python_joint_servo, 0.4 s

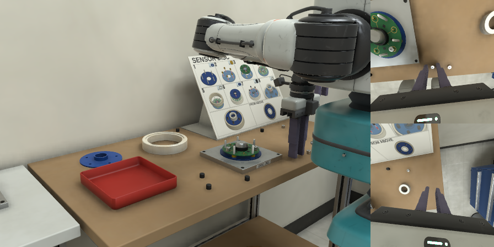R joints 94 76 -87 103 -88 96 -137, 419 -421 972, 0 0 -100, -29 -96 0, 22. L joints 91 -7 -104 99 -91 76 -71, 294 -101 858, 0 0 -100, 5 -100 0, 27. Torso joints 366. Base. Camera -253 765 1236, 74 -61 -29, -63 -77 0
right.servo_j([1.636, 1.330, -1.518, 1.792, -1.529, 1.678, -2.386])
right.gripper.move(0.022)
left.servo_j([1.590, -0.123, -1.818, 1.726, -1.588, 1.321, -1.247])
left.gripper.move(0.027)
torso.move(0.366)
base.move(0.000, 0.000, 0.000)

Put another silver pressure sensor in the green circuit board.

left.servo_j([1.583, -0.124, -1.825, 1.721, -1.597, 1.315, -1.249])
left.gripper.move(0.000)
